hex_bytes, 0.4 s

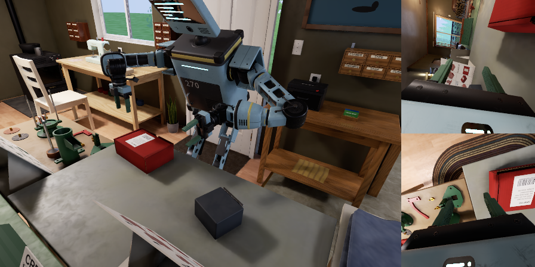R -384 450 1073, 0 100 0, 80 0 -60, 70. L -46 459 802, -68 22 -70, 16 98 15, 70. Base. Camera 1424, 1 48 88, 100 -2 0

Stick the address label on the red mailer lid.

84F4B77947F77F979A5D74B97F280681884E8065CE800800800
